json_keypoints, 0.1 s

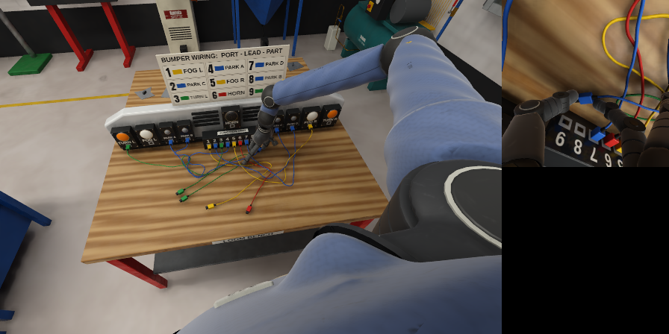R 764 -481 883, 19 -3 -98, -18 98 -7, 77, tips 0 -24 175, 15 127 155, -15 25 178. Base. Head -30 53. Camera 122 -47 1752, 52 -30 -80, -51 -86 0
{"arm": {"points": [740.8, -477.6, 1000.8, 772.6, -529.0, 886.4, 755.2, -433.7, 879.9], "thumb": [0.0, -24.0, 175.3], "index": [15.2, 126.6, 154.9], "middle": [-15.2, 24.6, 178.2]}, "base": [0.0, 0.0, 0.000], "head": [-0.532, 0.918]}

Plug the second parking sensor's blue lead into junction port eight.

{"arm": {"points": [740.9, -477.6, 1000.6, 771.2, -521.2, 885.5, 756.6, -441.5, 880.2], "thumb": [0.0, -19.0, 176.3], "index": [15.2, 126.3, 155.2], "middle": [-15.2, 18.6, 178.2]}}
